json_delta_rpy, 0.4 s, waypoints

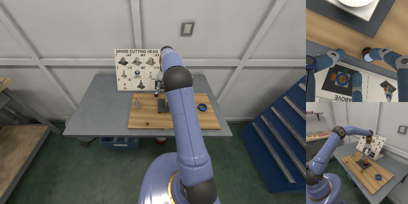R 627 54 92, 0 5 -100, 14 99 5, 47, tips 0 -31 147, 27 15 146, -28 16 147. Base. Camera 18 147 647, 66 -3 -75, -5 -100 0

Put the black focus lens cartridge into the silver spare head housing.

{"arm": {"position": {"x": 9.0, "y": 37.3, "z": -25.9}, "rotation": {"roll": -2.8, "pitch": -0.3, "yaw": -1.0}, "grip": 0.32, "thumb": {"thumb_x": 0.0, "thumb_y": 0.3, "thumb_z": 0.3}, "index": {"index_x": 0.0, "index_y": -0.1, "index_z": 0.0}, "middle": {"middle_x": 0.3, "middle_y": -0.3, "middle_z": 0.0}}, "base": {"forward": 0.1, "left": 0.2, "turn_left": 0.0}}
